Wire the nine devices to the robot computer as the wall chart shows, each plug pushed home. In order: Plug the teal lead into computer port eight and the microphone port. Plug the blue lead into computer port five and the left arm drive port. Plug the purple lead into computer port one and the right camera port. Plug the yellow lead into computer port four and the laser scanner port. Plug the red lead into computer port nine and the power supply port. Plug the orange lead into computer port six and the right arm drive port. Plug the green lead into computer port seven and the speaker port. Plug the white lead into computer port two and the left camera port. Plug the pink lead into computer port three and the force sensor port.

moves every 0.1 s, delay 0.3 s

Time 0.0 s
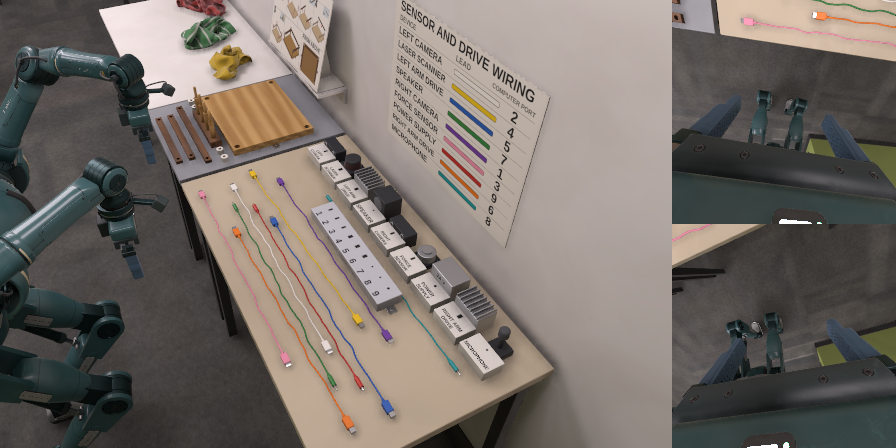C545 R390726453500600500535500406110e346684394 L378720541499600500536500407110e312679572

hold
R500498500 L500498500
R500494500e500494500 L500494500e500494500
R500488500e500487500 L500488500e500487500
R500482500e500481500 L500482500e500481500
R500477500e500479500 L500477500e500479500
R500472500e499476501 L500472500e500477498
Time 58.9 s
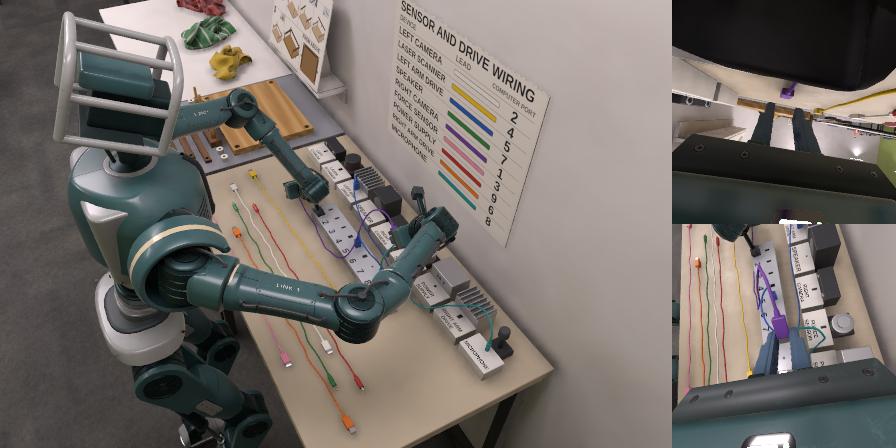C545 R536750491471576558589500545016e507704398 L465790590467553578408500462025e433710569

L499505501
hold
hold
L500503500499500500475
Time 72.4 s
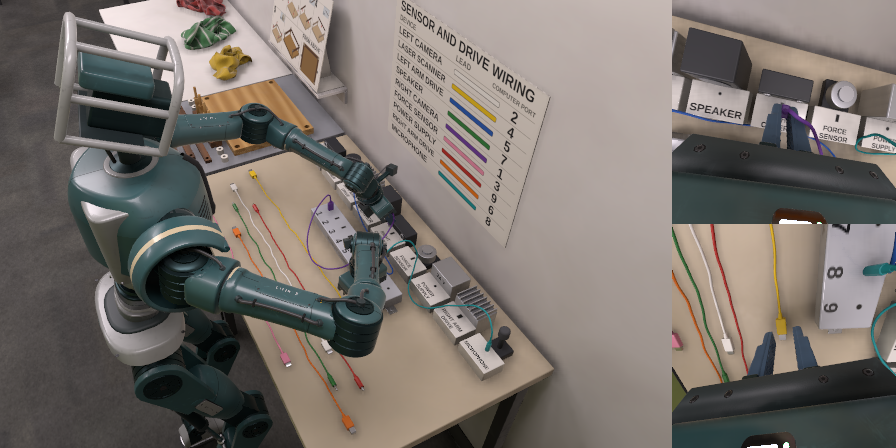C545 R513784463499600502580500560025e505703392 L536775530544587522545500410009e447709550

R499500501
hold
hold
R500500500
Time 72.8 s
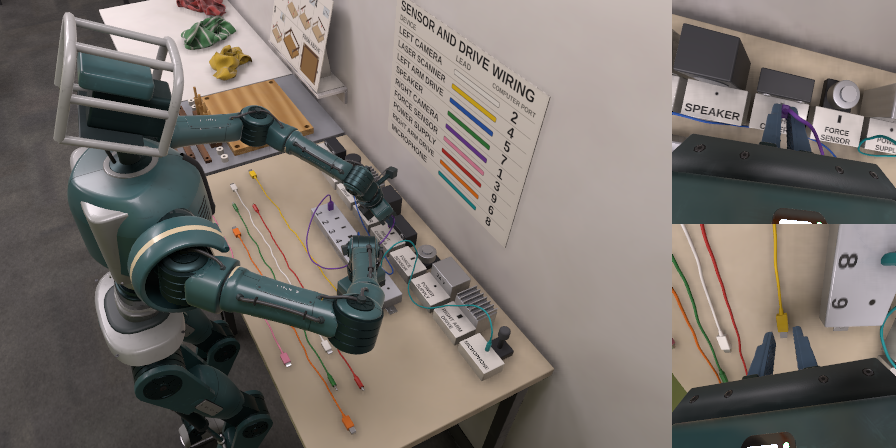C545 R513785462500600499580501560025e505704393 L536776530544587522545500410009e447710550

hold
hold
hold
L500501501
L503504502
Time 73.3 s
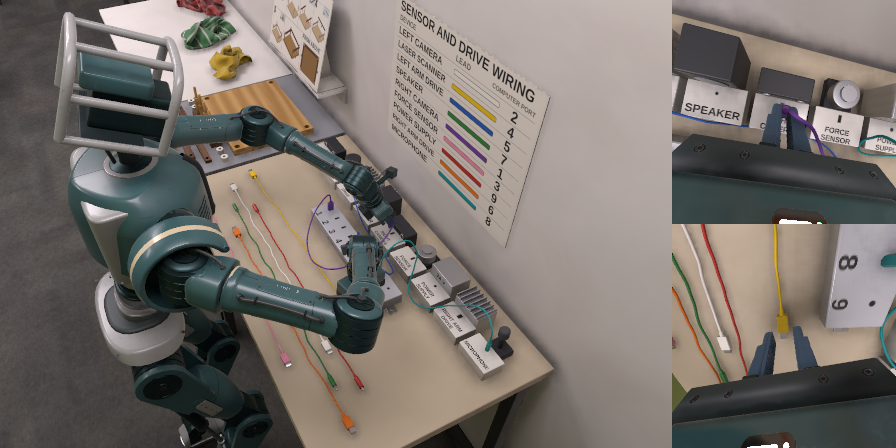C545 R513786462500600499580501560025e505704393 L536776530544587522545500410009e447710550

L505508503
L505510502
L503512501500500499500
L501510501
L500509501
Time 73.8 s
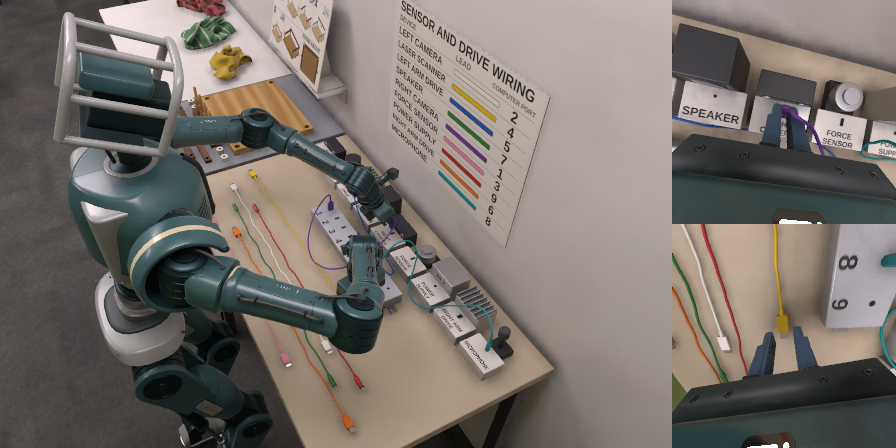C545 R513786462500600499580501560025e505704393 L538779531544587522545500410009e447711548

L501507501
L501506501
L499508500e501500498
L497512499
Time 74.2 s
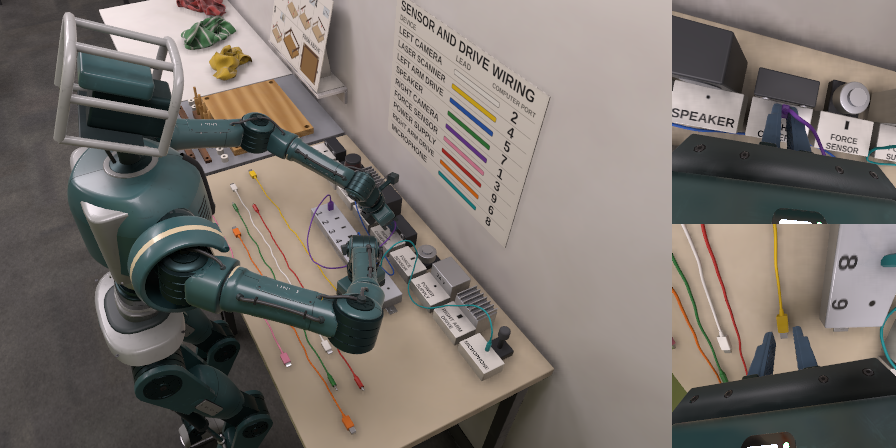C545 R513785462500600500580500560025e505704393 L538782531545586522545500411009e447713547

L496517499
L497519499
L499516500
L500514501
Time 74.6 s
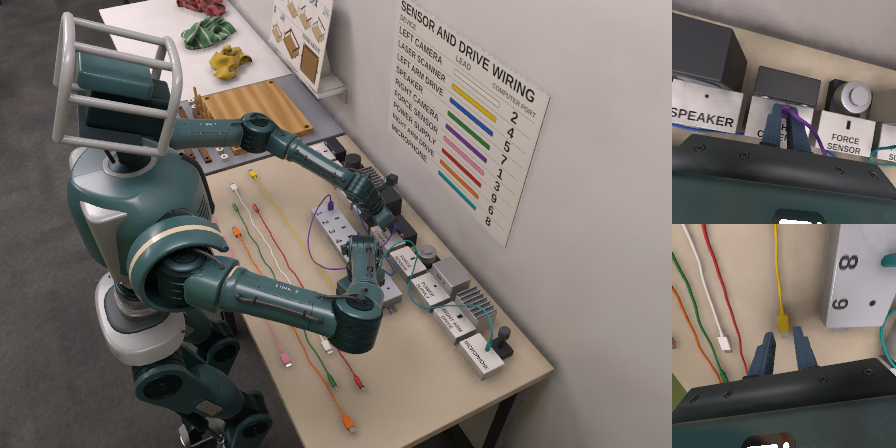C545 R513785462500600499580501560025e505703393 L538783531546586523545500410009e447713547

L500509501
L499505501
L499504501
hold
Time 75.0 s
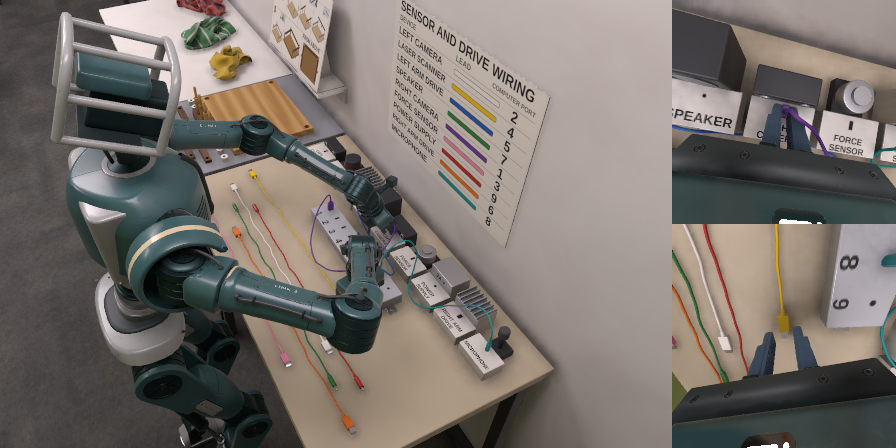C545 R512785462500600500580500560025e505704393 L538784531546586523545500410009e447714546

L499504501500500501500
hold
L500501500500500500500
hold
hold
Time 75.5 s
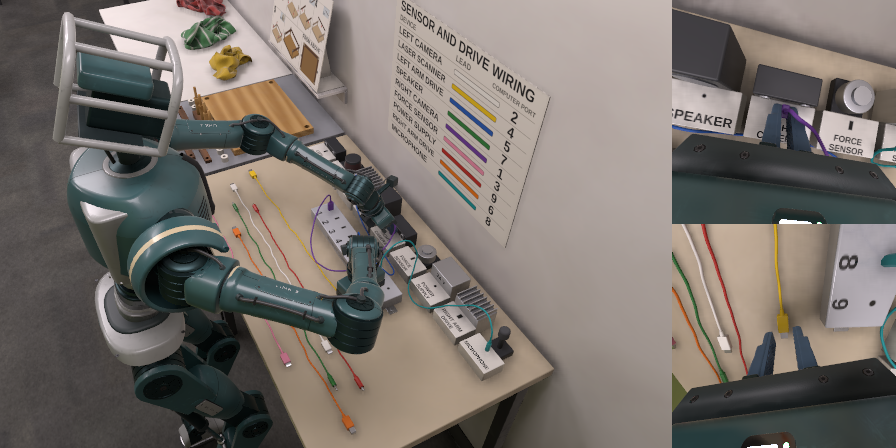C545 R513785462500600499580501560025e505703393 L538784531546586522544500410009e447714547

hold
L500500500
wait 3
L500500500500500500510
L500500500500500500509
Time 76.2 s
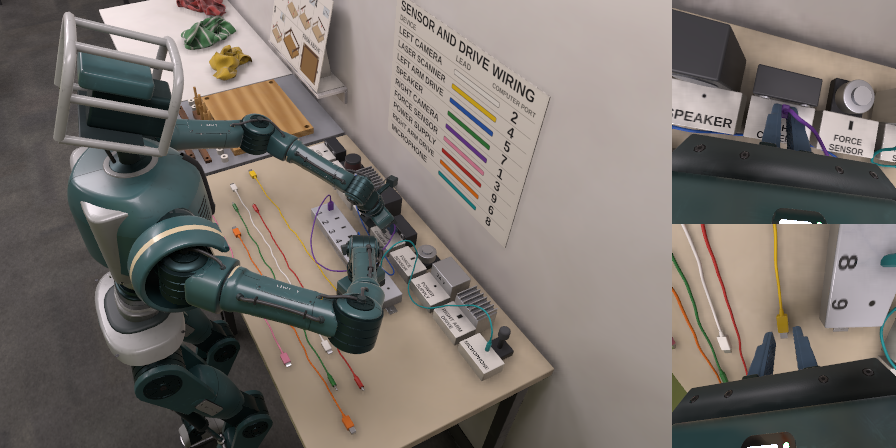C545 R513785462500600499580501560025e505703393 L538784531546586522544499410009e447714547

hold
hold
hold
L496495498500500501500
L489488495
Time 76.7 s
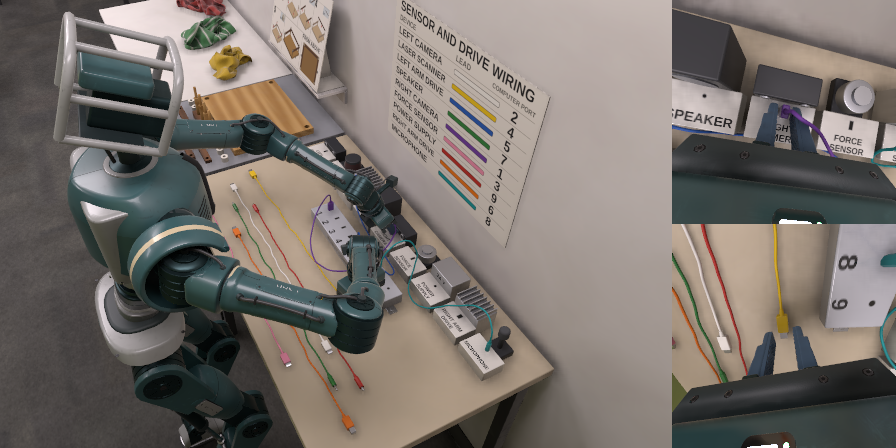C545 R513785462500600499580501560025e505703393 L538784531546586522544499410018e447714547

L482475492
L477463490
L474452492501501502500e492471524
L473449499502504506500e493467521
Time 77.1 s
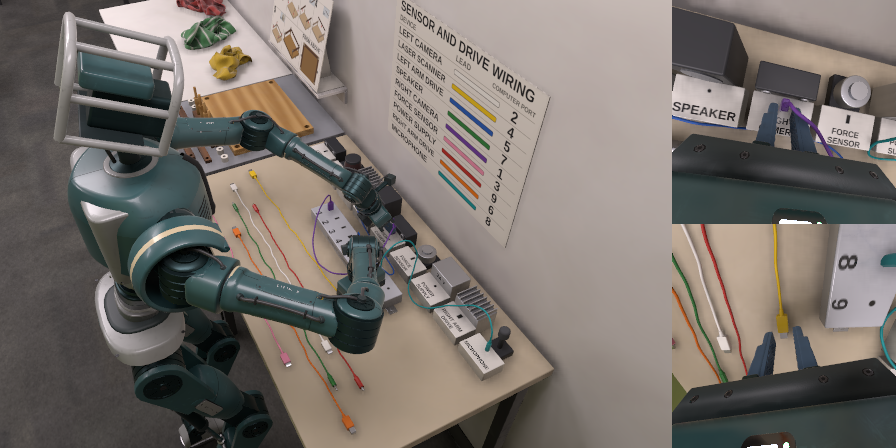C545 R513786462500600499580501560025e505703393 L533777528545586522544500410018e446711551

L466458513504509512500e486469525
L455475528506514519500e481475528
L446489539508517524500
L443497544509519526500
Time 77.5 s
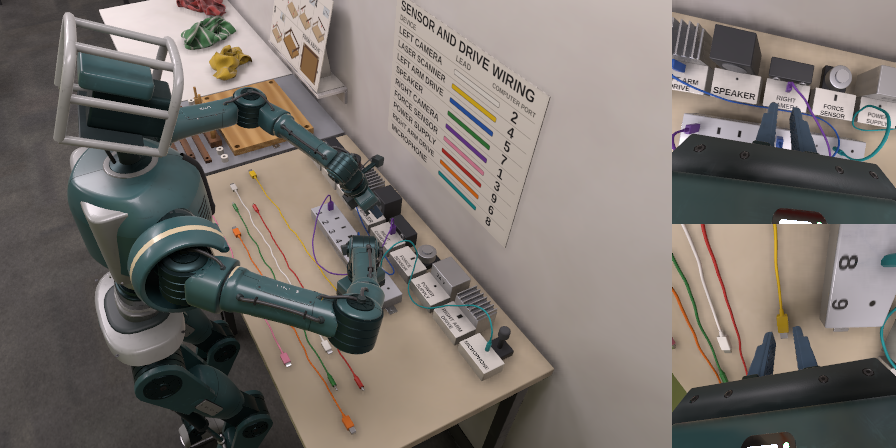C545 R513785462500600500580501560025e505703393 L519758530538590522536508407018e441699562

L442498545509519526500
L440500546508519527507
L440499547509519527500e474487520
L441498548509519527500e474488518
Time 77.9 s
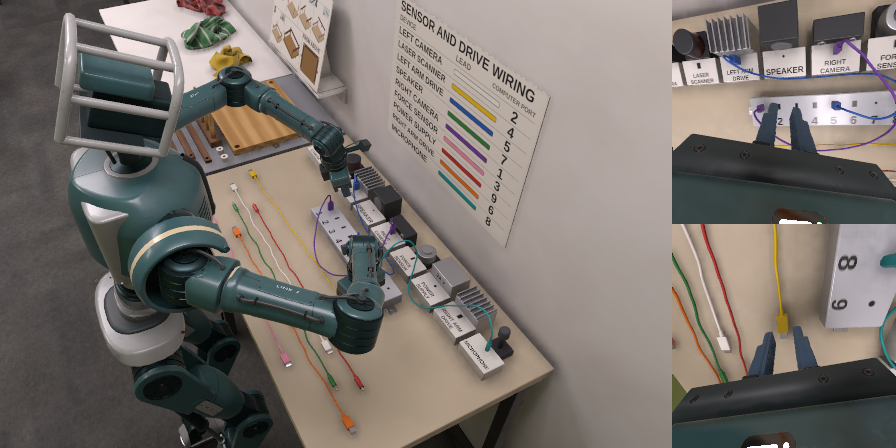C545 R513785462500600500580501560025e505704393 L496757548511596527504527404018e430693574

L441499547509519527500e473491517
L442502547509519527500e472494516
L444507547509519526500e475496513
L444514546509519527500
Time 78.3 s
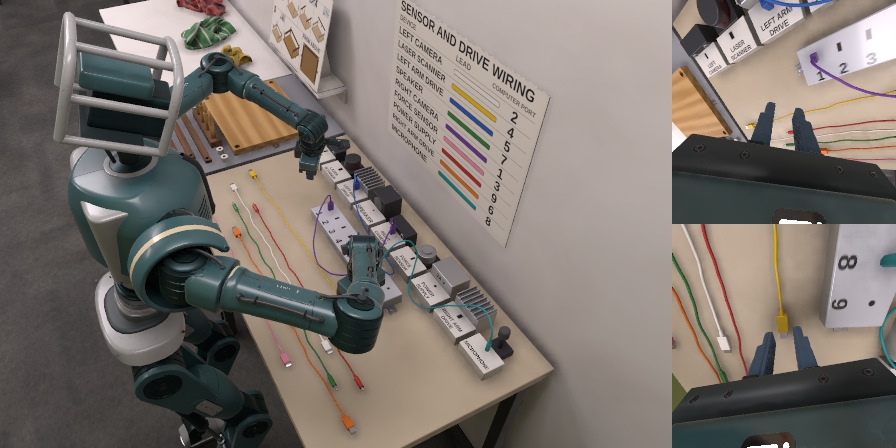C545 R513785462500600499580501560025e505703393 L472756567486591539467533412025e419688582

L448522544509519526500
L451530542509519526500
L457539537509520527500
L465547530509520527500e512522495
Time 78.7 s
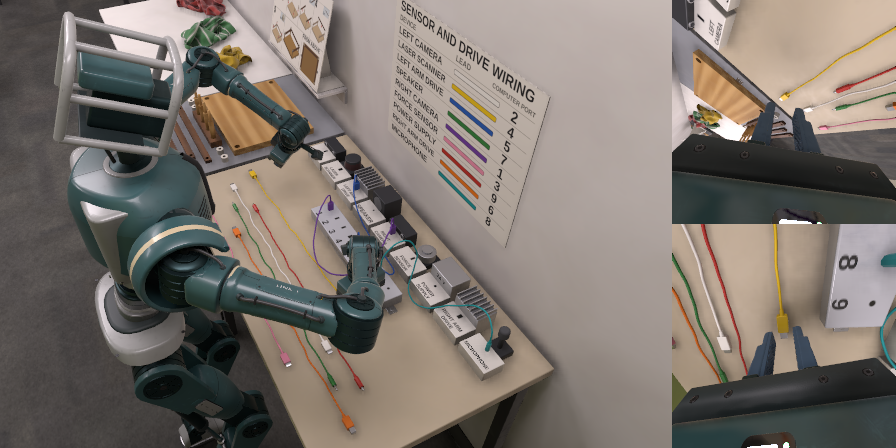C545 R513785462500600499580501560025e505703393 L452761583470579554437527427025e409689587

L475546522508517523500
L484538515506513517500
L491525509504508510500e506522495
L497511503502504504500e502510498
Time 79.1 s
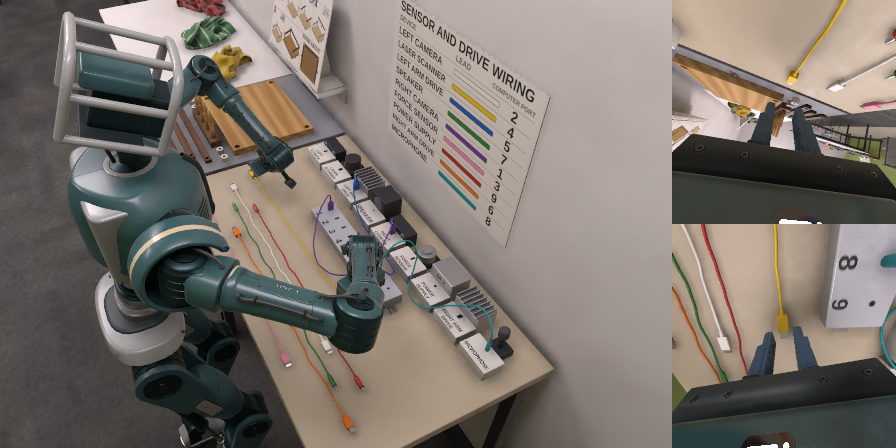C545 R513786462500600499580501560025e505704393 L437779596462558572414506449025e411697586

Le499503500
hold
hold
R500501500 L499500502
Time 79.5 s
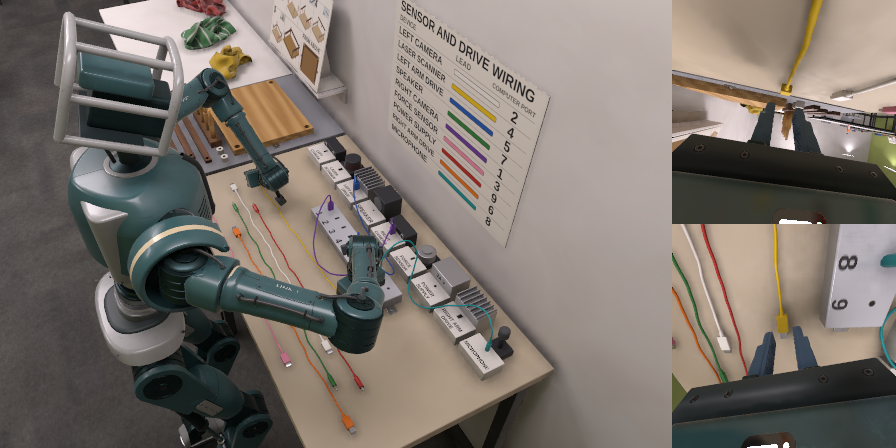C545 R513785462500600499580501560025e505703393 L435786598463552577410500456025e413703585

R501506496500504499500 L496503507499499500500
R502511493500509499500 L493506514499498500500e490505504
R502516492500510500500 L490511519499497500500e483509506
R503517493501509500500 L489514520499497499500e486512504
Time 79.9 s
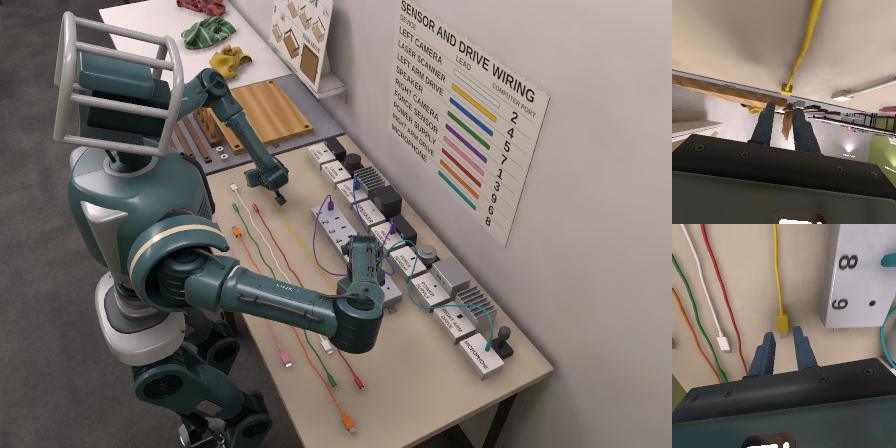C545 R513786462500600500581500558025e505704392 L434786599462552576410500456025e412703585

R501516496 L492516514e489512502
R501514498 L496515507500499500500e492515500
R500511500 L499512502
R500507500 L500508501
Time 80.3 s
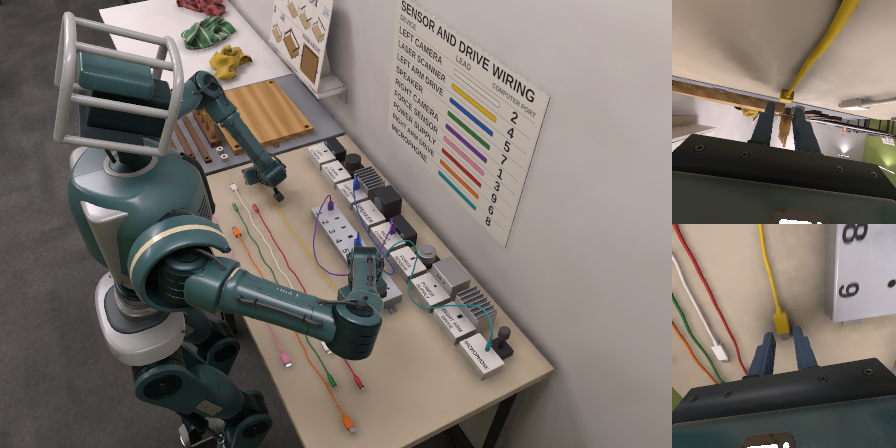C545 R514793459500600500588500548025e504707391 L430791606460553574412500452025e406707587

R500503500 L500504500
L500503500
R500503500
R500503500499500500475 L500503500499500500475
